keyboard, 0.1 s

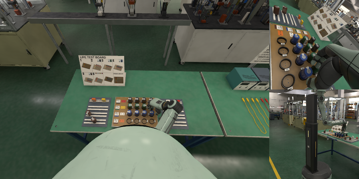R 152 875 406, 0 100 0, -64 0 77, 45, tips 19 24 149, 30 88 150, 8 88 150, -14 49 80. Base. Head 0 55. Camera 979, 0 82 57, 100 0 0

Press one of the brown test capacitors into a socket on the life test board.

> d17 r2 s1 e4
